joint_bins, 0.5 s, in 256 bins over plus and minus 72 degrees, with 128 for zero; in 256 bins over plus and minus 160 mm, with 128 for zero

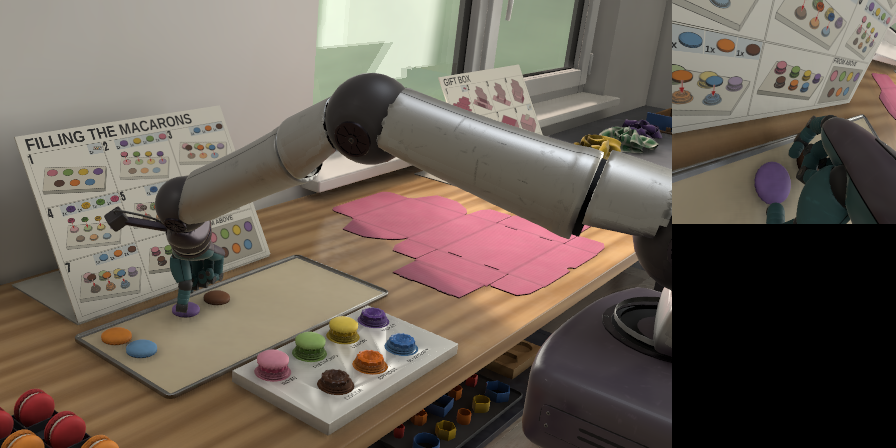R joints -15 80 -18 43 -23 44 80, 779 16 21, 0 -1 -100, 63 -78 0, 32, tips 16 14 108, 16 79 109, 7 44 74, -10 40 66, -22 40 59. Torso joints 730. Camera -111 797 599, 57 -74 -34, -77 -63 7

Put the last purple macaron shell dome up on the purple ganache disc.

128 129 128 127 128 128 128 85 128 128 128 128 128 128 128 128 128 128 128 128 128 128 128 128
